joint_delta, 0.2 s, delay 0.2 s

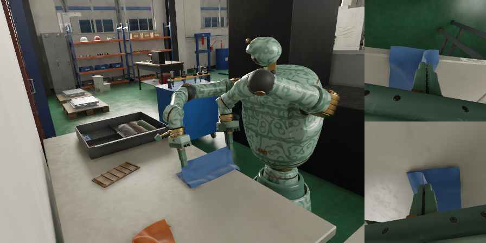R joints 108 15 -100 68 -95 82 26, 616 -23 77, 0 29 -96, 1 -96 -29, 2. L joints 129 -9 -110 109 135 -95 139, 363 -23 77, 13 29 -95, -5 96 29, 2. Torso joints 212. Base. Camera 1065 752 570, -48 -82 -32, -85 52 -7

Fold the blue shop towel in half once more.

R475538519513515474479498 L492454488442525483491498 B500500500
